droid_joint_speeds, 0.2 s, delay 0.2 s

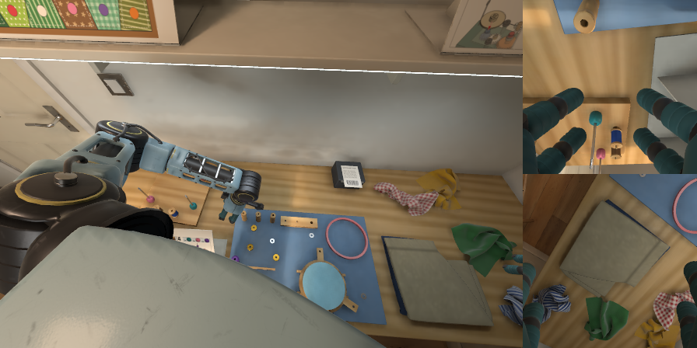R joints 84 94 -86 113 90 -88 -41, 378 -440 412, 0 0 -100, 50 87 0, 112, tips 19 -66 131, 19 66 131, -19 66 131, -19 -66 131. L joints 48 52 -96 111 47 -88 88, 302 273 164, -11 38 -92, -95 -30 -1, 40, tips 19 28 131, 19 -28 131, -19 -28 131, -19 28 131. Torso joints 933. Base. Head 29 57. Camera 114 33 839, 47 26 -84, 48 -88 0

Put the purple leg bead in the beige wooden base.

[0.00, 0.00, 0.00, 0.01, 0.00, 0.00, 0.00, 0.00, 0.000, 0.000, 0.000, 0.000, 0.000, 0.000, 0.000, 0.000, 0.000, 0.000, 0.000, 0.000, -0.20, -0.51, -0.06, -0.24, -0.13, -0.13, 0.26, 0.64, 0.000, 0.000, 0.000, 0.000, 0.000, 0.000, 0.000, -0.005, -0.003, 0.000, 0.000, 0.000, 0.000, 0.000, 0.000, 0.00, 0.00, 0.00]
